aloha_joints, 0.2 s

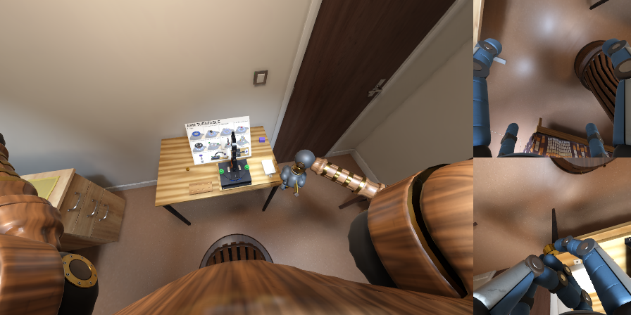R joints 90 59 -122 123 47 -84 15, 430 -348 131, 0 0 -100, 87 49 0, 0, tips 0 33 118, 19 0 181, 0 -5 152, -20 1 182. L joints 40 89 93 130 -87 -89 -9, 0 674 420, 0 -1 -100, 95 -32 0, 195, tips 0 110 179, 110 0 179, 0 -110 179, -110 0 179. Torso joints 515. Base. Camera 102 -5 987, 54 -8 -84, -13 -99 0
[0.695, 1.545, 1.630, 2.268, -1.519, -1.546, -0.150, 1.00, 0.000, 0.110, 0.179, 0.110, 0.000, 0.179, 0.000, -0.110, 0.179, -0.110, 0.000, 0.179, 1.570, 1.031, -2.130, 2.145, 0.818, -1.464, 0.263, 0.00, 0.000, 0.033, 0.118, 0.019, 0.000, 0.181, 0.000, -0.005, 0.152, -0.020, 0.001, 0.182, 0.515, 0.000, 0.000, 0.000]

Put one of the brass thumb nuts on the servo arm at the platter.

[0.702, 1.545, 1.633, 2.260, -1.517, -1.547, -0.150, 1.00, 0.000, 0.110, 0.179, 0.110, 0.000, 0.179, 0.000, -0.110, 0.179, -0.110, 0.000, 0.179, 1.569, 1.031, -2.130, 2.150, 0.816, -1.470, 0.269, 0.00, 0.000, 0.034, 0.121, 0.009, 0.000, 0.177, 0.000, -0.013, 0.146, -0.010, 0.001, 0.177, 0.515, 0.000, -0.001, 0.000]
